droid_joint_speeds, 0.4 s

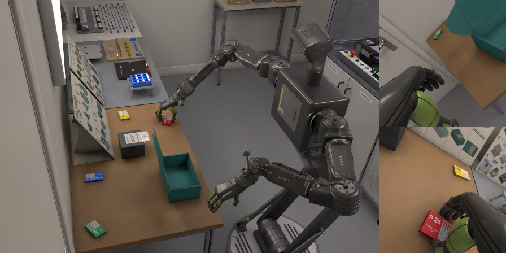R joints 87 72 -124 84 49 -28 69, 489 -513 17, -1 1 -100, 93 -38 -1, 55, tips 15 13 125, 21 83 125, 4 84 125, -13 85 121, -28 87 109. L joints 84 68 -96 124 52 -59 57, 450 243 153, -2 0 -100, -98 18 2, 72, tips 15 -3 125, 21 -90 125, 4 -90 125, -12 -91 122, -27 -93 108. Torso joints 469. Base. Camera 898 1187 1278, -24 -76 -60, -96 27 4

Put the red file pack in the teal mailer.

[0.00, 0.00, 0.00, 0.00, 0.00, 0.00, 0.00, 0.68, 0.000, 0.021, -0.002, 0.000, -0.015, 0.000, 0.000, -0.009, -0.001, 0.000, -0.028, -0.001, 0.000, -0.025, -0.001, 0.00, 0.00, 0.00, 0.00, 0.00, 0.00, 0.00, 0.25, 0.000, 0.000, 0.000, 0.000, 0.000, 0.000, 0.000, 0.000, 0.000, 0.000, 0.000, 0.000, 0.000, 0.000, 0.000, 0.000, 0.000, 0.000, 0.000]
